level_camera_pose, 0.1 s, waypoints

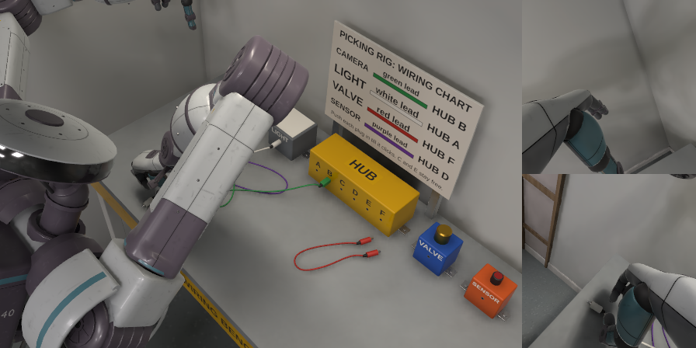R -284 1181 1008, 0 100 1, -76 0 65, 13, tips 24 35 133, 26 81 135, 9 55 93. L -243 932 1465, 1 100 1, 66 0 -75, 119, tips 22 14 152, 30 -130 154, 6 -130 154. Base. Camera 1209, 0 74 67, 100 0 0
R429795502500600501424500565013t500500500i500500500m500500500 L439733616501600501566500425119t500500500i500500500m500500500 B500500500

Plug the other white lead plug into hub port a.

R428797501499600501426499567012m500499500
